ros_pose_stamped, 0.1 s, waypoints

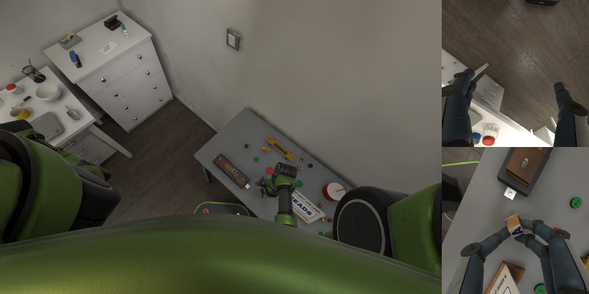R 275 -205 70, 19 18 -97, 98 -9 17, 8, tips 0 -15 144, 12 17 147, -12 4 145. L 251 741 262, 0 0 -100, -100 0 0, 126, tips 0 75 145, 12 -74 147, -12 -74 147. Base. Camera 90 7 1029, 39 3 -92, 8 -100 0
right_pose: {position: {x: 0.2753, y: -0.2049, z: 0.0696}, orientation: {x: -0.728, y: -0.673, z: -0.132, w: 0.003}}
right_gripper: {position: 0.0078}
right_thumb: {thumb_x: 0.0000, thumb_y: -0.0145, thumb_z: 0.1445}
right_index: {index_x: 0.0115, index_y: 0.0168, index_z: 0.1466}
right_middle: {middle_x: -0.0115, middle_y: 0.0040, middle_z: 0.1450}
left_pose: {position: {x: 0.2508, y: 0.7415, z: 0.2621}, orientation: {x: 0.707, y: -0.707, z: 0.000, w: 0.001}}
left_gripper: {position: 0.1261}
left_thumb: {thumb_x: 0.0000, thumb_y: 0.0752, thumb_z: 0.1454}
left_index: {index_x: 0.0115, index_y: -0.0741, index_z: 0.1465}
left_middle: {middle_x: -0.0115, middle_y: -0.0741, middle_z: 0.1465}
base: {forward: 0.0000, left: 0.0000, turn_left: 0.000}

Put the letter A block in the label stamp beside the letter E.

right_pose: {position: {x: 0.3020, y: -0.1806, z: 0.0809}, orientation: {x: -0.546, y: -0.824, z: -0.147, w: -0.035}}
right_gripper: {position: 0.0000}
right_thumb: {thumb_x: 0.0000, thumb_y: -0.0112, thumb_z: 0.1433}
right_index: {index_x: 0.0115, index_y: 0.0114, index_z: 0.1451}
right_middle: {middle_x: -0.0115, middle_y: 0.0039, middle_z: 0.1450}
left_pose: {position: {x: 0.2508, y: 0.7420, z: 0.2620}, orientation: {x: 0.707, y: -0.707, z: 0.000, w: 0.001}}
base: {forward: 0.0000, left: -0.0002, turn_left: 0.001}
